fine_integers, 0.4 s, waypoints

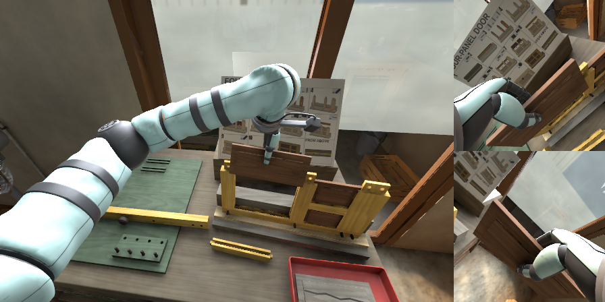R 454 -482 1208, 0 0 -100, 100 0 0, 9, tips 14 26 105, 21 47 106, 5 48 105. L 491 18 1138, -24 1 -97, -97 -3 24, 9, tips 12 -27 105, 20 -48 106, 5 -49 105. Base. Head 14 36. Camera 108 18 1460, 75 20 -63, 25 -97 -2
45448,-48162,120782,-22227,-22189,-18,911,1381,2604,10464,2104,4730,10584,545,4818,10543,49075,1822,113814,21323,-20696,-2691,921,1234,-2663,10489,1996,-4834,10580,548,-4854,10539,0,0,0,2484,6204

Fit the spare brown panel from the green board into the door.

45400,-47995,120854,-22230,-22203,-20,0,1688,4081,9974,1837,3857,10273,518,4405,10325,49446,1085,113948,21137,-20820,-2483,0,1385,-4060,10082,1832,-4095,10273,440,-4186,10245,0,2,3,2480,6205
